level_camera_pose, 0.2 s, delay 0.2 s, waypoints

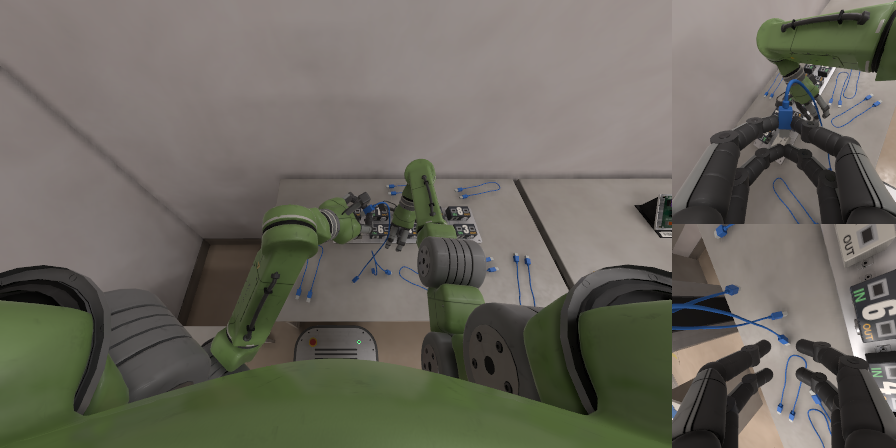R 201 713 329, -16 88 -44, 29 47 83, 27, tips 18 -22 147, 18 21 146, -18 21 146, -18 -21 146. L 59 464 290, 51 66 55, 51 29 -81, 9, tips 18 13 146, 18 -12 146, -18 -5 145, -18 5 145. Base. Head 0 60. Camera 852, 0 87 49, 100 0 0
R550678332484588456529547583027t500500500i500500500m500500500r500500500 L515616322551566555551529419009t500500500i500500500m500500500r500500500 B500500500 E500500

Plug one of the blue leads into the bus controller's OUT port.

L515616322550566555550530419000t500485493i500521490m500518490r500482490 E499500
